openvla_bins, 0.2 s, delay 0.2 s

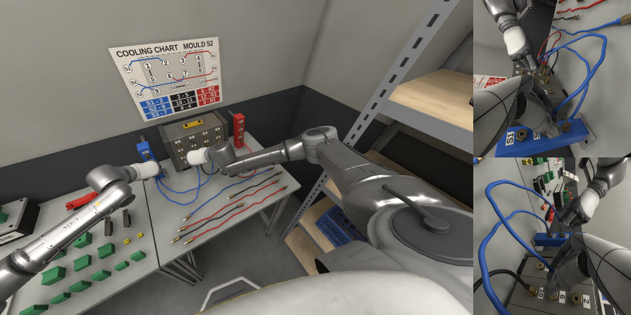R -206 9 781, -28 -4 96, -95 17 -27, 0, tips 18 40 122, 19 62 124, 7 48 69, -12 46 61. L -377 72 728, -31 12 94, -87 36 -34, 0, tips 18 -39 123, 19 -61 124, 7 -48 69, -11 -46 61. Base. Camera 713, 0 -69 -73

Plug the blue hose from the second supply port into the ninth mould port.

128 128 128 128 128 128 0 128 128 128 128 128 128 128 128 128 128 128 128 127 126 128 129 125 126 0 128 128 128 128 128 128 128 128 128 128 128 128 128 128 128
